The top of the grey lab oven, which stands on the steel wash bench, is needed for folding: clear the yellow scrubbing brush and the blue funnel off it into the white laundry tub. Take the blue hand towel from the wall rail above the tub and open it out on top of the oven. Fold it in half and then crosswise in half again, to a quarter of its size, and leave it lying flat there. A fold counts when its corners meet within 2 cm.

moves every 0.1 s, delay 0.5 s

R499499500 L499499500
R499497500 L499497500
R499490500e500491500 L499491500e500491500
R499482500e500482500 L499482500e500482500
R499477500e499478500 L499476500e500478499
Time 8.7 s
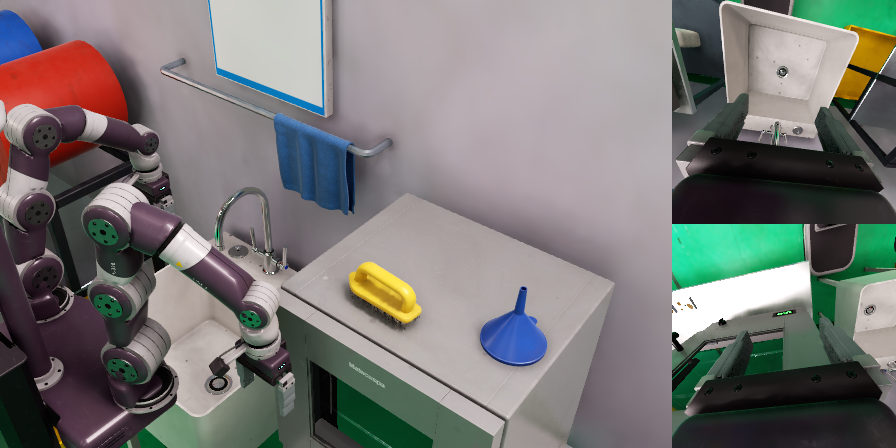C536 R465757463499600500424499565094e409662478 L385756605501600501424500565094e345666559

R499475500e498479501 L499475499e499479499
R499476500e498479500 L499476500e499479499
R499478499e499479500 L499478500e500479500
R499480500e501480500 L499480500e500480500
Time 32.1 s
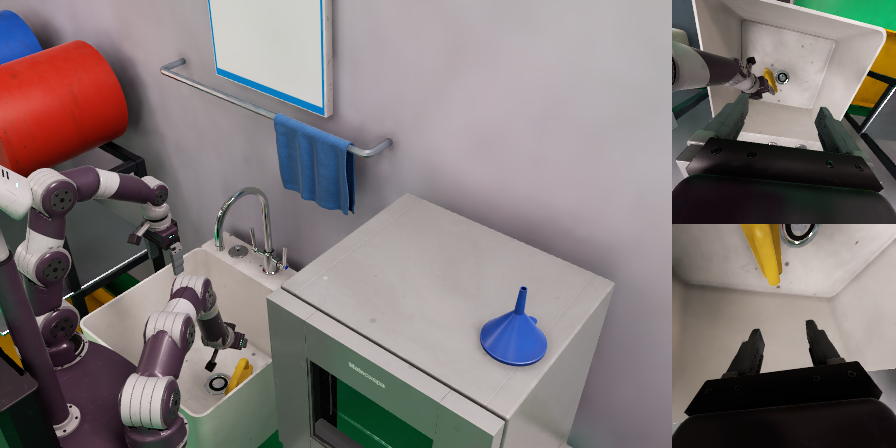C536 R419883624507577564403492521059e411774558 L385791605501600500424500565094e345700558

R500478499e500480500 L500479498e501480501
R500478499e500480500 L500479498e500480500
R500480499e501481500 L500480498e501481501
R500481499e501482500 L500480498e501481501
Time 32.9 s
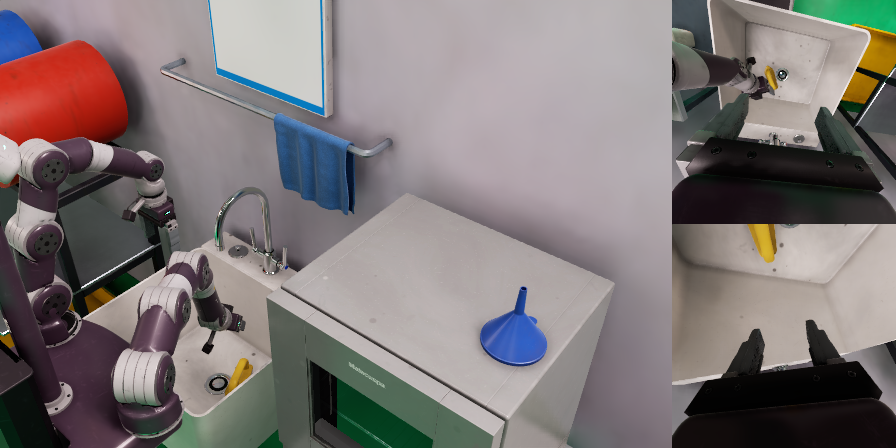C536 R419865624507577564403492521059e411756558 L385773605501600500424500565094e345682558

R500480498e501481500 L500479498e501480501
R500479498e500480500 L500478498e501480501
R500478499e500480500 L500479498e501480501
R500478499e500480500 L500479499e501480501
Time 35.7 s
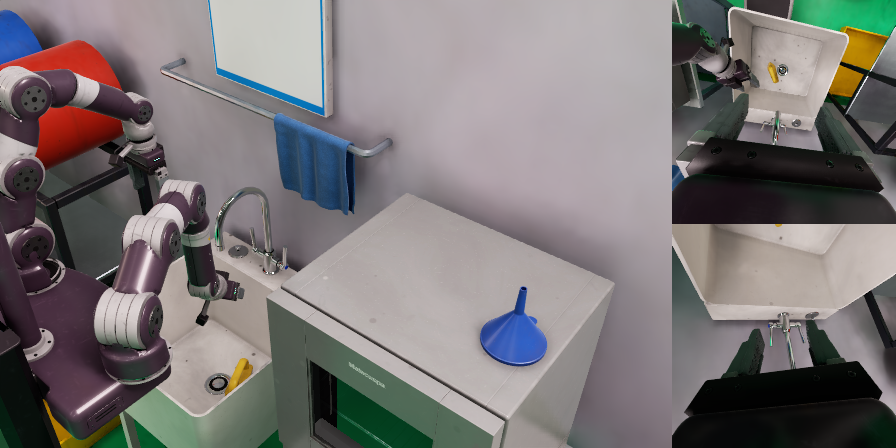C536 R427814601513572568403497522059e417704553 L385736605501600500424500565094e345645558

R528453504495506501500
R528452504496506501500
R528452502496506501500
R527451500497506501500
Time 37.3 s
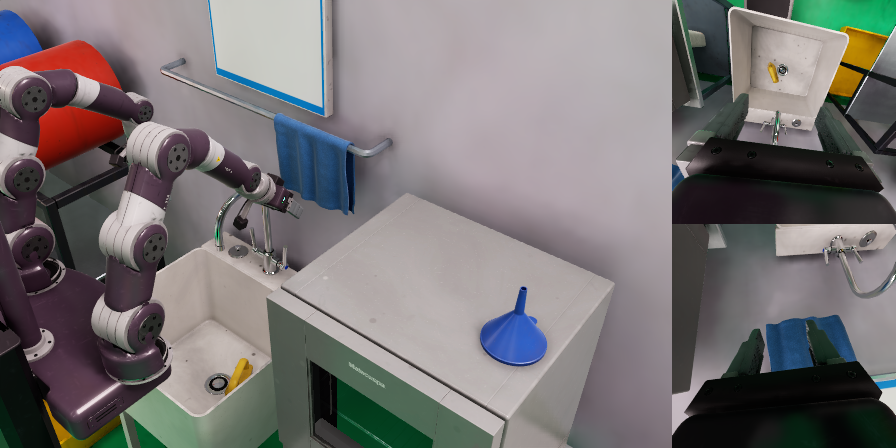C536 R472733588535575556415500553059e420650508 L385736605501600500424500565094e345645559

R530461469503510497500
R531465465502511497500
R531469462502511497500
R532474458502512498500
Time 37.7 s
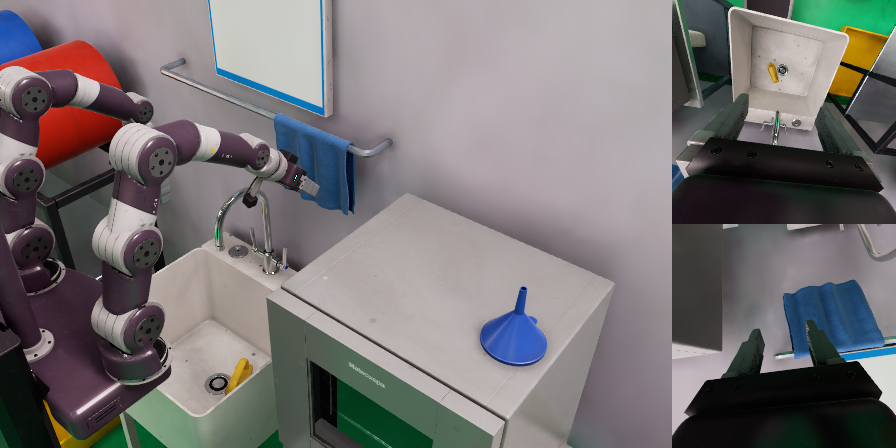C536 R483712580543571555422500562059e417645498 L385736605501600500424500565094e345645559

R532478455501513498500
R531483453501513498500
R531488451501514498500
R531491450500514498500
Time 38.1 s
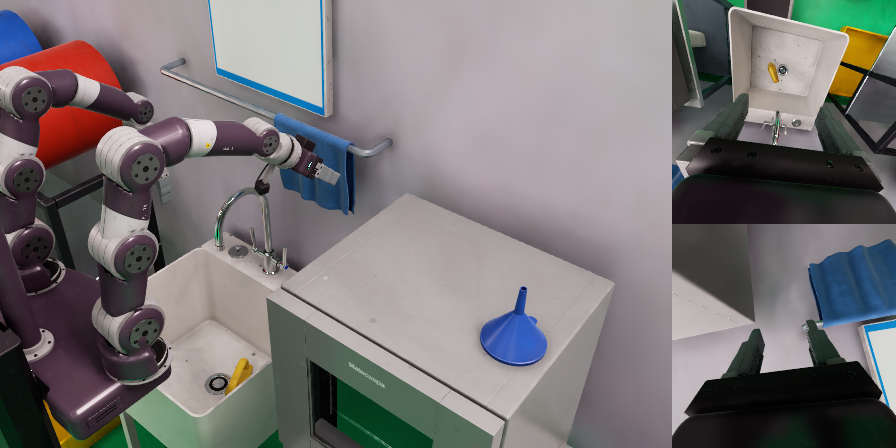C536 R496698566554567551432500573059e414643491 L385736605501600500424500565094e345645559

R530492450500514498500
R530493449500514498500
R529493449500514498500
R529494449500514498500
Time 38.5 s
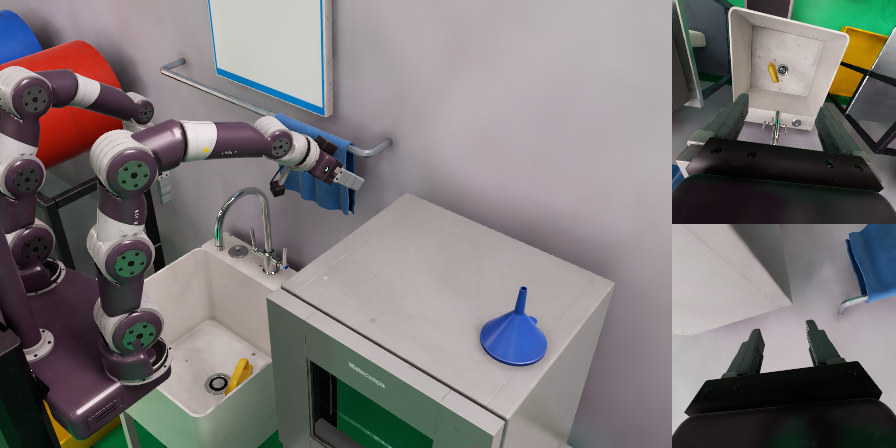C536 R509690546564565541447499585059e414643487 L385736605501600500424500565094e345646559

R529494449500513498500
R529493449500513499500
R529493449499513499500
R528493449499512498500
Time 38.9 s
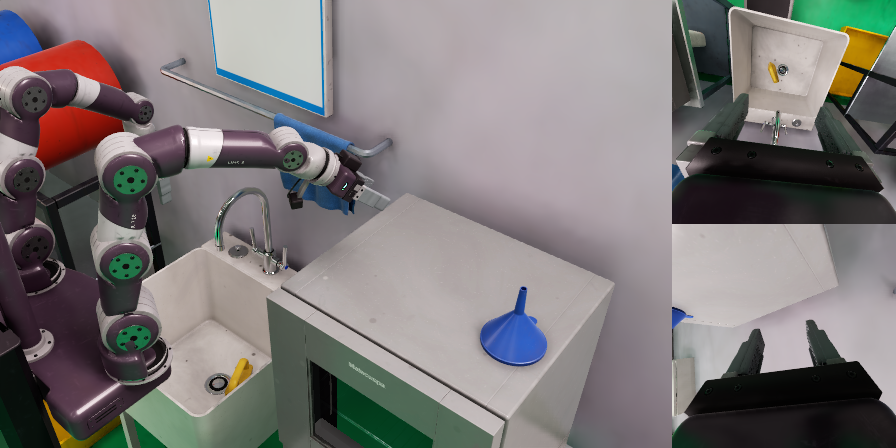C536 R522688525572563528464499593059e416643485 L385736605501600500424500565094e345646559

R528493450500512498500
R528493450500512498500
R528493449499511497500
R528494449499510497500
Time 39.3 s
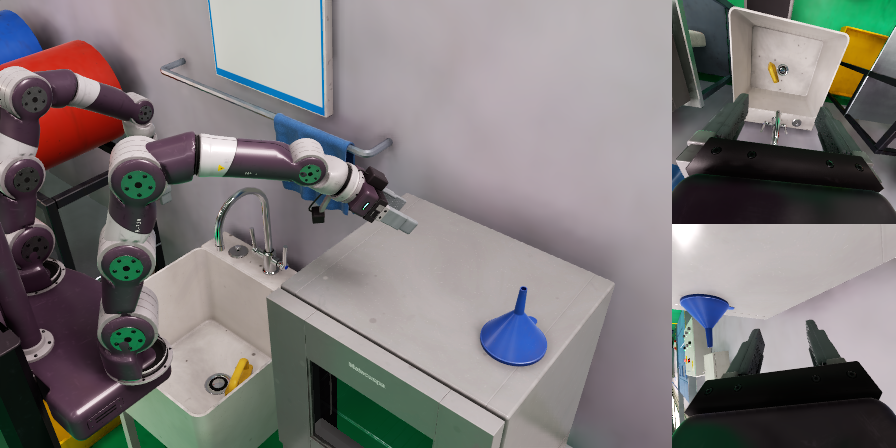C536 R535685503577562514482499598059e422644484 L385736605501600500424500565094e345646559

R528495452500510498500
R529500460500508498500
R529506470499506497500
R525509483
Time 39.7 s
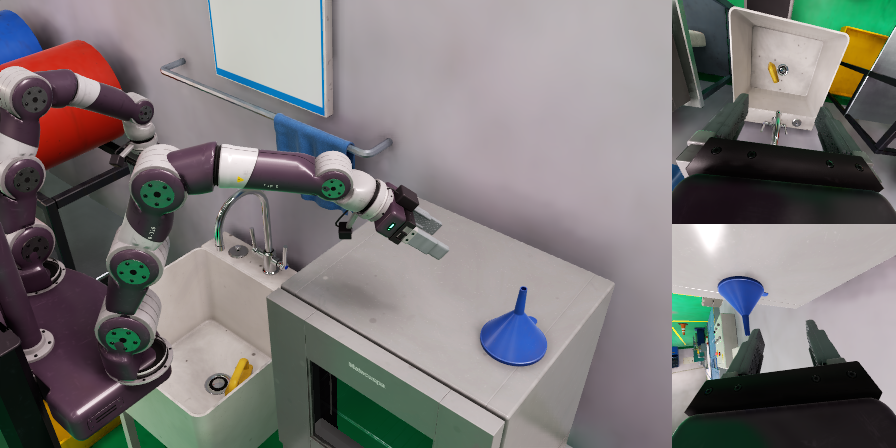C536 R547683482580560502498500600059e432647481 L385736605501600501424500565094e345646559

R518509492
R509504497
hold
hold
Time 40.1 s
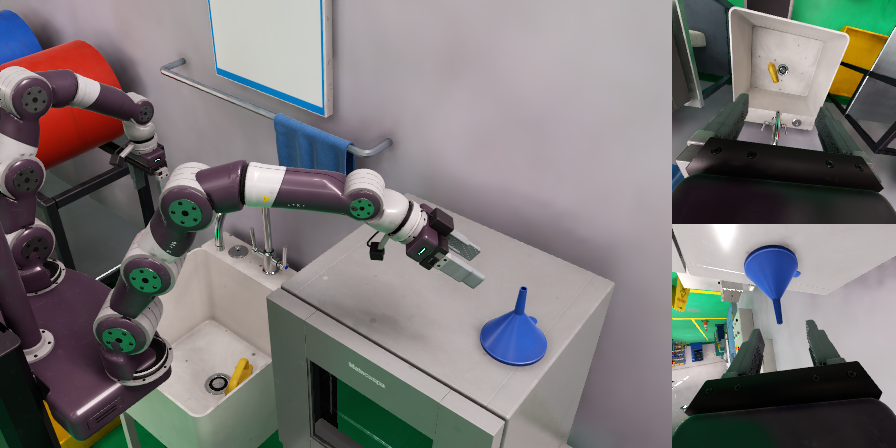C536 R560684465581559493509500600059e445654476 L385736605501600501424500565094e345646559

R497498500
hold
hold
R498499500
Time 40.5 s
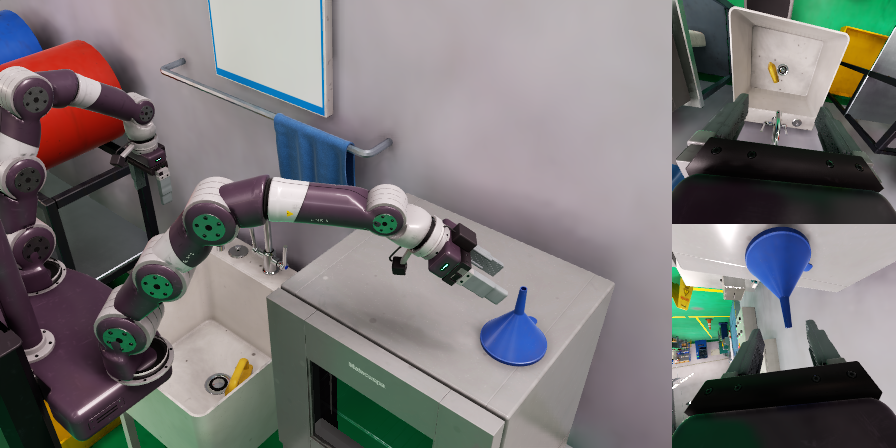C536 R566687463581558492510500599059e450657475 L386736605501600501424500565094e345645559

hold
hold
hold
R505505501
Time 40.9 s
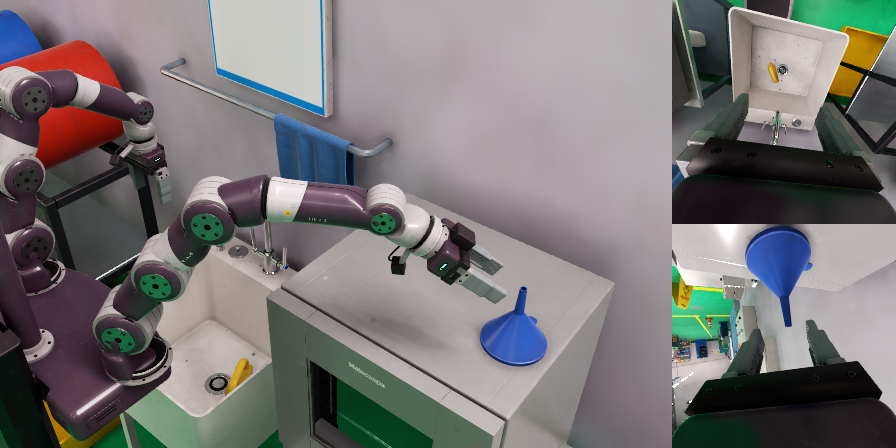C536 R566687463581558492510500599059e450658475 L385736605501600501424500565094e345646559

R514512502501500499500
R518514501
R518514500
R517513499
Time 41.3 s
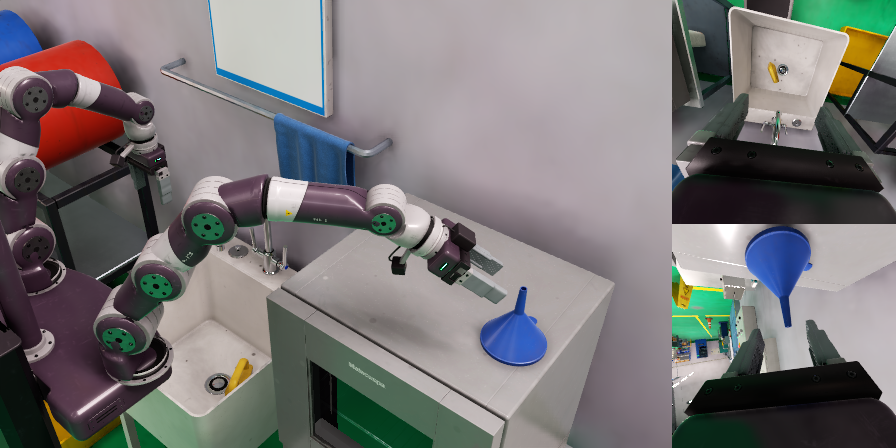C536 R566687463581558492510500599059e450657475 L385736605501600501424500565094e345645559

R516511499
R513509499
R511507499
R505504499
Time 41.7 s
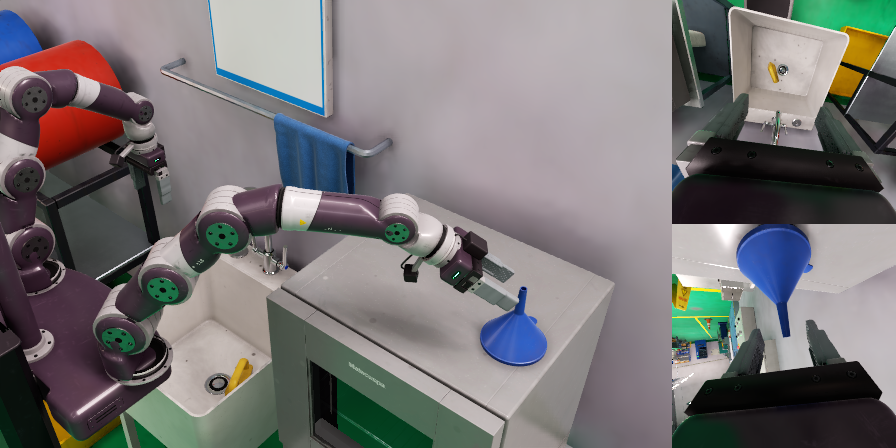C536 R574693463581558492510499599059e458664475 L386736605501600501424500565094e345646559

R500501499
hold
R497497500500500499460
R498498500500500500460
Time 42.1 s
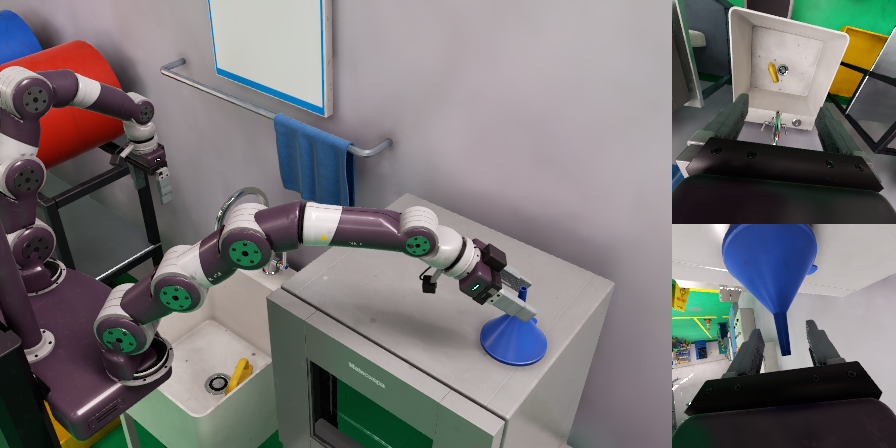C536 R581698463581558492510499599059e465672474 L385736605501600501424500565094e345645559

R498499500500500500460
R498499500500500500480
hold
hold
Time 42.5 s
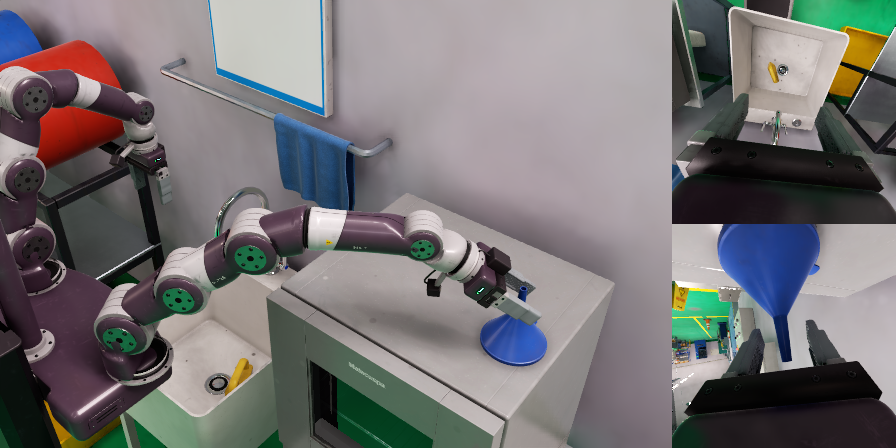C536 R581698463582557492510499599044e465672474 L385736605501600501424500565094e345645559

R497498500
R495491500500500499500
R491482500
R487474500500500498500
